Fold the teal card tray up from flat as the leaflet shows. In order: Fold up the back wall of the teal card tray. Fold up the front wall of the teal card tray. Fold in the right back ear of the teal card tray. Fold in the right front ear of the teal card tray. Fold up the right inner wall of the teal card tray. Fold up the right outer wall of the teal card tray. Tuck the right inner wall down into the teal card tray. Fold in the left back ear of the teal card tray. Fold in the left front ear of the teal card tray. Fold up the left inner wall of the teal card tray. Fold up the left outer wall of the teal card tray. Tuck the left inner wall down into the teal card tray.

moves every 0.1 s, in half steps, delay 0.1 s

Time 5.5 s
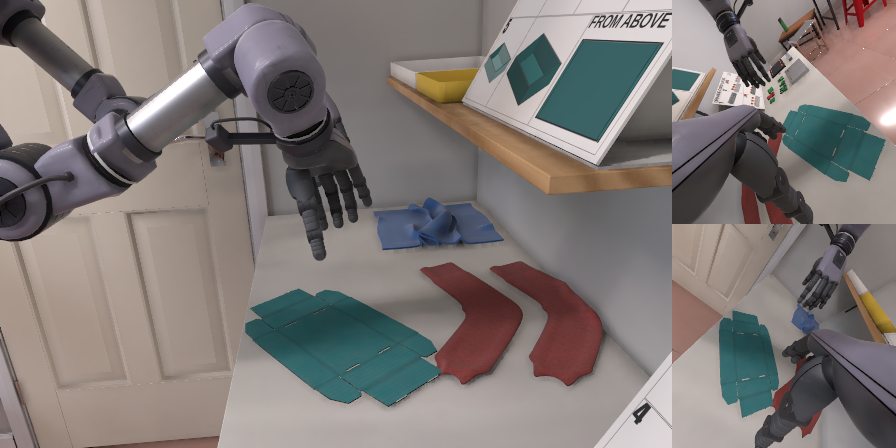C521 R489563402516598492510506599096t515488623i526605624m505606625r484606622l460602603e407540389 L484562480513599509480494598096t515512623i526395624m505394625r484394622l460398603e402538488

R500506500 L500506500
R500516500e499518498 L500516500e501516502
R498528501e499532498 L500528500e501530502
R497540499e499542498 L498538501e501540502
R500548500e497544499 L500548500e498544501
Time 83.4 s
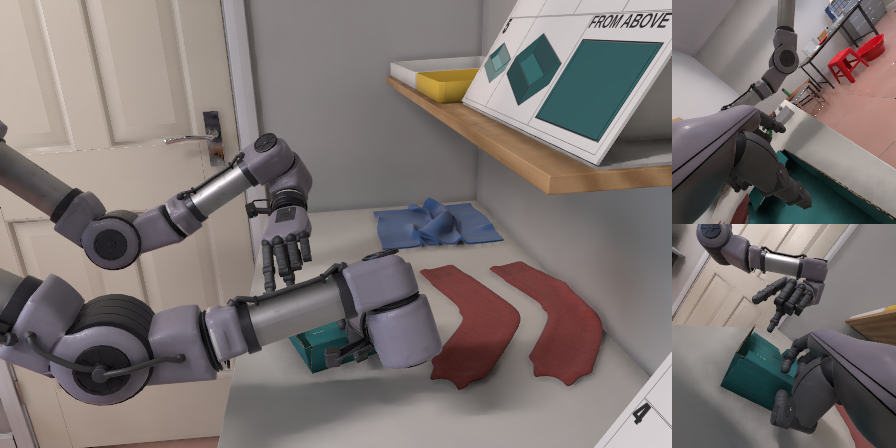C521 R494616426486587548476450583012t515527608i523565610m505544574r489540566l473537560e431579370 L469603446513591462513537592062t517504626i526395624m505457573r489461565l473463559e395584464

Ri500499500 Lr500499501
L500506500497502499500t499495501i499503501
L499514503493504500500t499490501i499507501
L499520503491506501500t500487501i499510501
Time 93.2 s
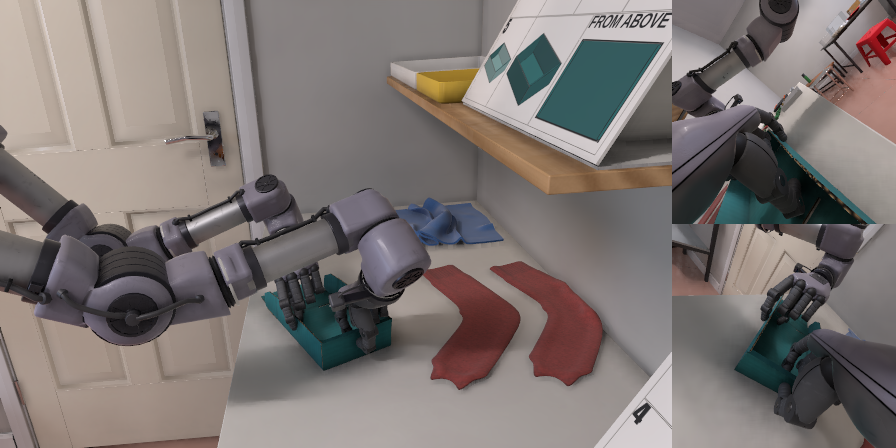C521 R497620427501600503462497592000t515537607i522554607m505546563r488542558l472539553e431572386 L473620447523588459496543590036t517487615i524416619m505456574r489460566l473463559e387592466

R495502492t503517491i499487493m500499501r500501498
Rt503517490i499486492m500499500 Lt504516501
Rt503518490l500500499
Ri499485490 Li500501500
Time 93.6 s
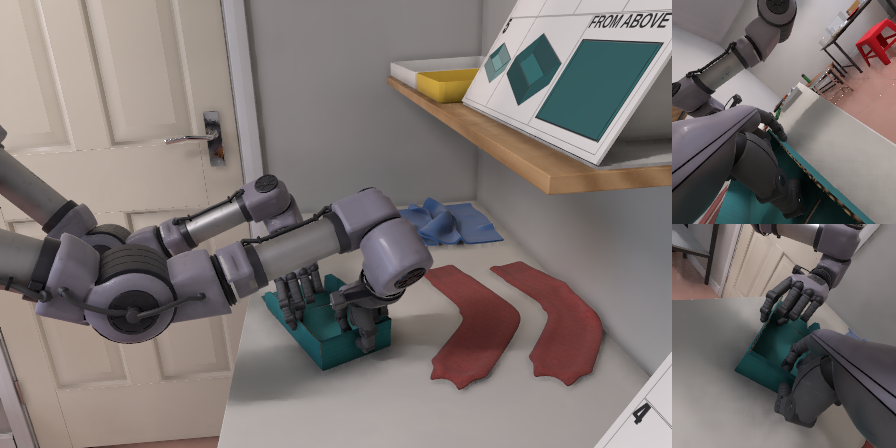C521 R497620427499600503462497593000t515538608i522554608m505546563r488543556l472540551e432572386 L473620447523588458496544590036t517488615i524416619m505456574r489460566l473463559e387591466

Li500500499
Lt503516501i500499500
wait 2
R494510494
R494514494
R494520494 Lt502516501
R492524495
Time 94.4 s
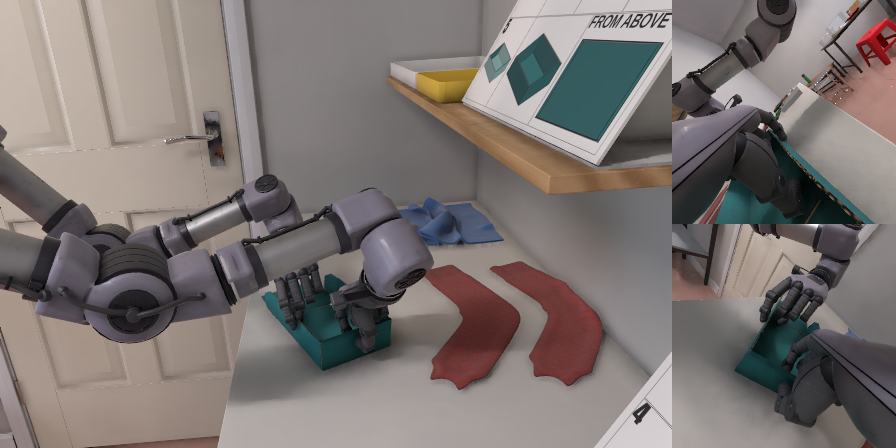C521 R497620427499600503462496593000t515538608i522554608m505546563r488543556l472540551e432571386 L473620447523588458496544590037t517488615i524415619m505456574r489460566l473463559e387591466

R493528497
R493532497
Lt502515501
hold
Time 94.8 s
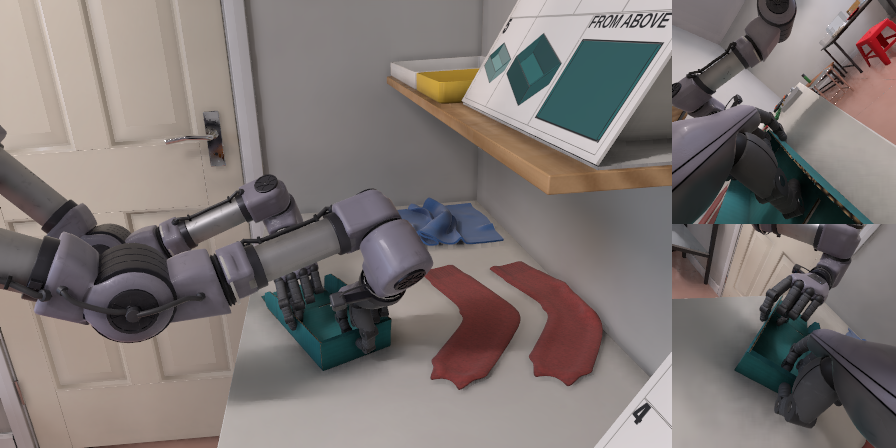C521 R497621427500600504462497593000t515537608i522554608m505546561r488543556l472540551e432572386 L473620447523588458496544590037t516488615i524415619m505456574r489460566l473463559e387591466

R492530495
hold
Rt503517492i499487493
R492534495t502513494i499490495m500499501
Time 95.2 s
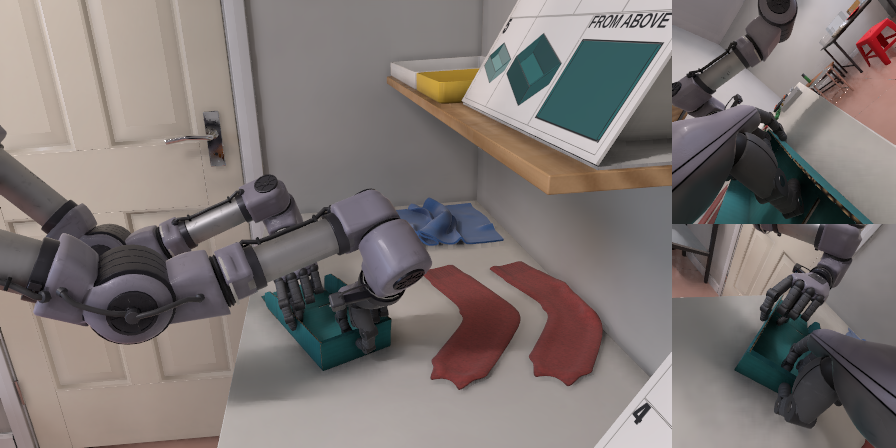C521 R497621427500600503462497593000t515537608i522554608m505546561r488543556l472540551e432572386 L473620447523588459495543590036t516487615i524415619m505456574r489460566l473463559e387591466

R491538494t502511496i500492497 Lt502516501
R493540493t501509497i499494498
R493542493t501508497i499496498
Rt501508498i500497499m500499502
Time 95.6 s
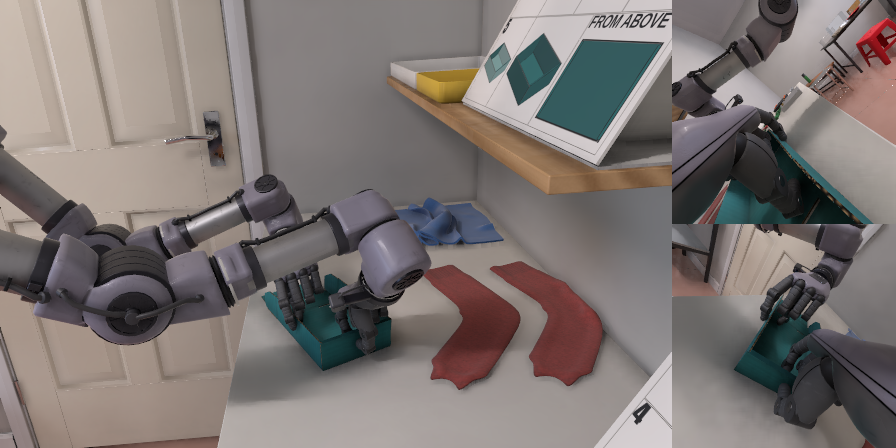C521 R497621428501600504462497592000t515536608i521553608m505546560r488543556l472540551e431572387 L473620447523588459495544590036t516487615i524415619m505456574r489460566l473463559e387591466

Rt501507498 Lt502516501
R494540490i500499500
Rt501507498m500499503
Rm500499504l500500501
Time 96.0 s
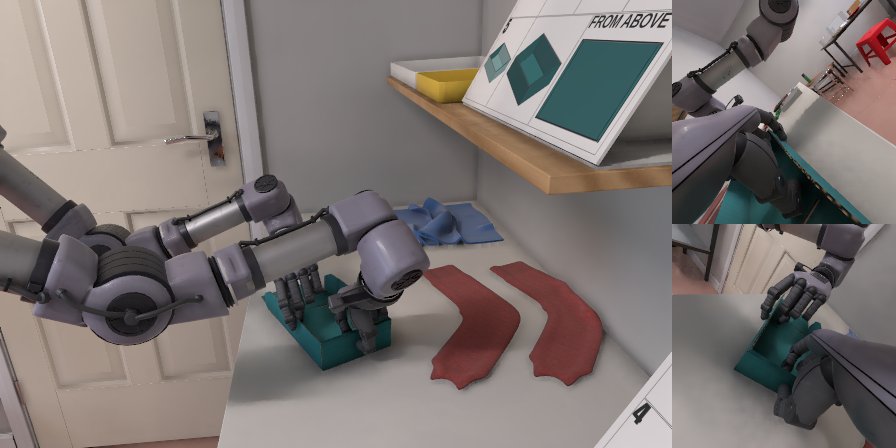C521 R497621428502600504461497592000t515535608i521552607m505546560r488543556l472540551e431572387 L473620447523588459495544590036t516487615i524415619m505456574r489460566l473463559e387591466

Rt501506498r500499501
Rm500499505
hold
Rt501506499m500499506r500500501l500499501
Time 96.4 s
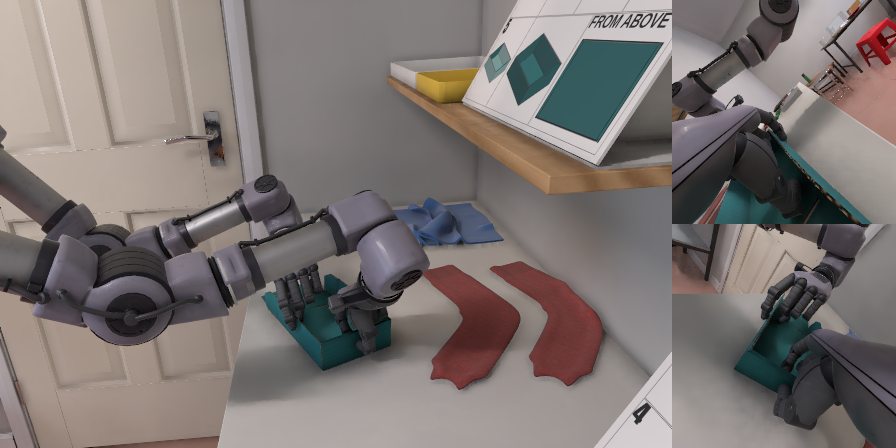C521 R497621428502600504461497592000t515535608i521552608m505546560r488542557l472540552e431573387 L473620447523588459495544590036t516487615i524415619m505456574r489460566l473463559e387591466

Ri500500501
R494538490t501504499m500499503
R492534491t500501500i500499500m500500502l500501500
R492528491t500499500i500500499m500500501r500500499l500501499
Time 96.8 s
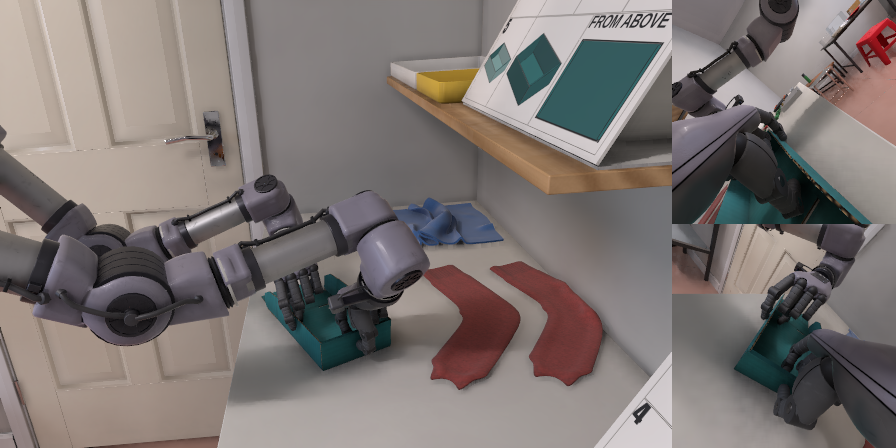C521 R497621428502600504461497592000t515535608i521553608m505546560r488542558l472539553e431573387 L473620447523588459495544590036t516487615i524415619m505456574r489460566l473463559e387591466

R494522490i500501499m500500501
R494516490t500499500
R495512492i500502500
R496504493t500497500i500505501m500500502r500499501l500500501
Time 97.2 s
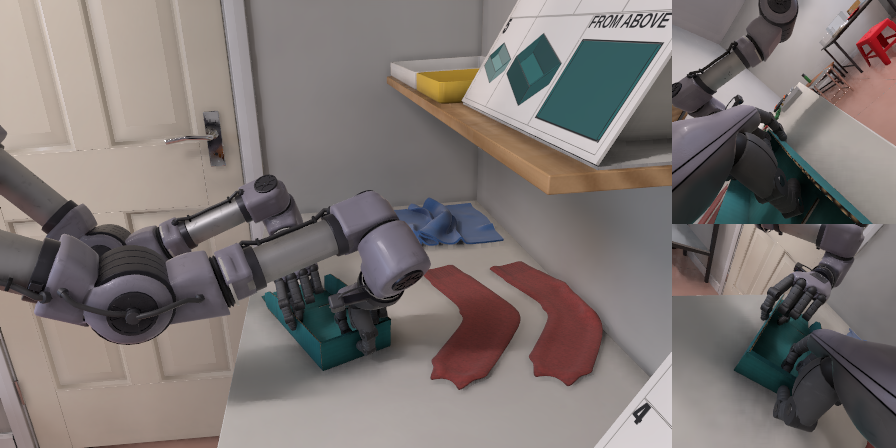C521 R497621428500600503462497592002t515533608i522554607m505546559r488542557l472540552e432572387 L473620447523588459495544590036t516487615i524415619m505456574r489460566l473463559e387592466

R496488493t501493500i501510501m500500505r500499504l500499503 L491514501497502502500
R497468495t500498500i500504501m500498506r500499505l500499504 L493508500
R497448502t500498500i500504501m500497509r500499505l500499504 L493502500497504502500
R495444508503504501500t500496500i500505501m500498508r500499504l500499504 L492498503
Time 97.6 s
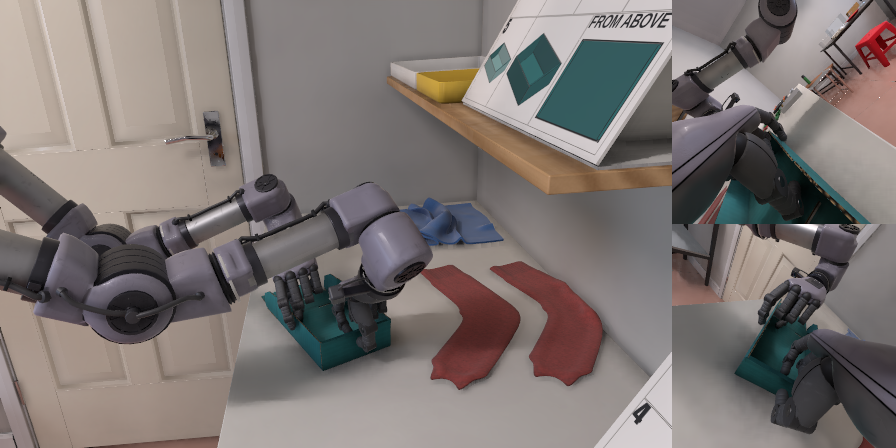C521 R497615427499600503462497593008t515529608i522560609m505544566r489541562l473539556e432571387 L472619446522588458497544590041t516492616i524415619m505456574r489460566l473463559e388591466

R491462513508514502500t500492501i501509501m500500506r500499504l500499503 L493494504498502501500
R487486518514524503500t500489500i501511500m500500504 L494488502498502501500
R486498519518530503500t500490502i501512500r500500502l500499501 L497472502t500506500
R488496522520532501500t500489506i501512504m500500502 L501456502t498496501
